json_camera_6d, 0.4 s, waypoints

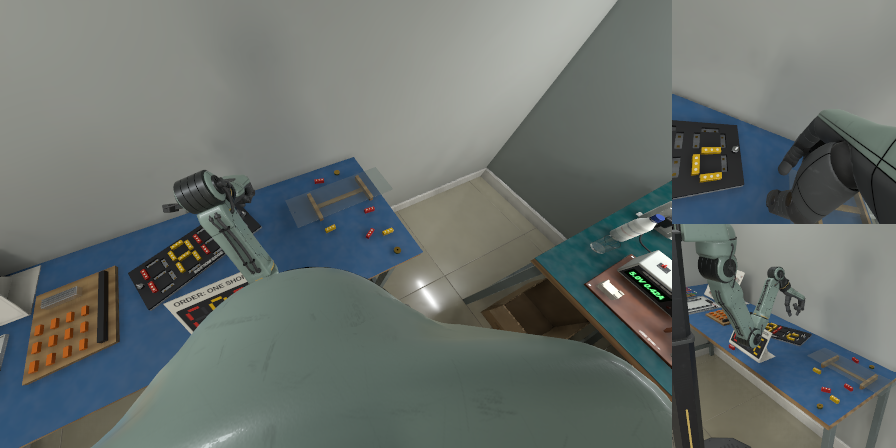R -296 -48 699, 0 51 86, -10 -85 51, 11, tips 20 34 149, 21 78 150, 8 52 90, -13 48 79. Base. Camera 799, 0 -51 -86
{"arm": {"position": [-0.296, -0.048, 0.699], "rotation": [-0.995, 0.084, -0.047, -0.096, -0.855, 0.510], "gripper": 0.011, "thumb": [0.020, 0.034, 0.149], "index": [0.021, 0.078, 0.150], "middle": [0.008, 0.052, 0.090], "ring": [-0.013, 0.048, 0.079]}, "base": [0.000, 0.000, 0.000]}

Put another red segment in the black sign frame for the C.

{"arm": {"position": [-0.295, -0.049, 0.699], "rotation": [-0.995, 0.083, -0.048, -0.096, -0.855, 0.510], "gripper": 0.011, "thumb": [0.020, 0.034, 0.149], "index": [0.020, 0.077, 0.150], "middle": [0.008, 0.052, 0.089], "ring": [-0.013, 0.049, 0.079]}, "base": [0.004, 0.000, 0.139]}
